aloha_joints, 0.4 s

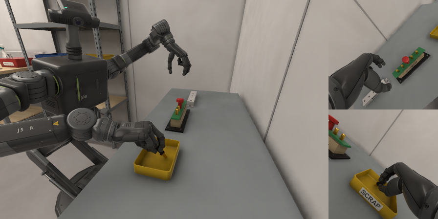R joints 83 69 -80 122 26 -30 61, 563 -198 49, 52 25 -82, 74 35 58, 5, tips 15 36 124, 24 56 125, 7 55 125, -10 43 56, -22 42 51. L joints 141 51 -102 108 93 -77 50, 504 196 215, 0 -1 -100, -99 14 0, 61, tips 15 -9 124, 24 -85 126, 6 -84 125, -10 -40 66, -22 -39 59. Torso joints 176. Base. Camera 726 -554 351, -33 85 -40, 93 36 0
[2.460, 0.894, -1.773, 1.886, 1.622, -1.342, 0.872, 0.63, 0.015, -0.009, 0.124, 0.024, -0.085, 0.126, 0.006, -0.084, 0.125, -0.010, -0.040, 0.066, -0.022, -0.039, 0.059, 1.449, 1.212, -1.393, 2.124, 0.450, -0.527, 1.066, 0.05, 0.015, 0.036, 0.124, 0.024, 0.056, 0.125, 0.007, 0.055, 0.125, -0.010, 0.043, 0.056, -0.022, 0.042, 0.051, 0.176, 0.000, 0.000, 0.000]

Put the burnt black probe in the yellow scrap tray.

[2.544, 0.924, -1.816, 1.923, 1.595, -1.466, 1.053, 0.63, 0.015, -0.009, 0.124, 0.024, -0.085, 0.126, 0.006, -0.084, 0.125, -0.010, -0.040, 0.065, -0.021, -0.039, 0.059, 1.444, 1.209, -1.394, 2.121, 0.444, -0.527, 1.069, 0.00, 0.014, 0.042, 0.122, 0.023, 0.054, 0.124, 0.007, 0.051, 0.123, -0.010, 0.043, 0.056, -0.021, 0.041, 0.052, 0.177, 0.000, 0.000, 0.000]
